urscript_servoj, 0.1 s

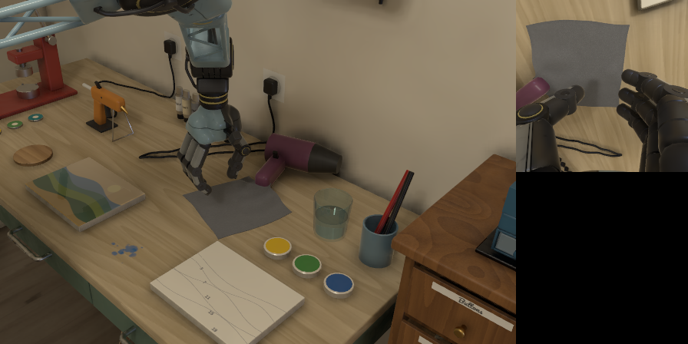R joints 37 73 52 94 108 -52 63, 766 -36 847, 1 -1 -100, -95 31 -1, 52, tips 0 -39 176, 30 37 178, 0 36 178, -30 36 178. Torso joints 631. Camera 40 -830 1534, 62 57 -53, 69 -73 2
servoj([0.6469, 1.2703, 0.9034, 1.6361, 1.8869, -0.9145, 1.0934])
rq_move(168)
set_thumb([0.000, -0.039, 0.176])
set_index([0.030, 0.037, 0.178])
set_middle([0.000, 0.036, 0.178])
set_ring([-0.030, 0.036, 0.178])
set_torso([0.631])

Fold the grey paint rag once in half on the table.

servoj([0.6564, 1.2621, 0.9192, 1.6474, 1.8926, -0.9303, 1.0944])
set_thumb([0.000, -0.038, 0.176])
set_ring([-0.030, 0.037, 0.178])
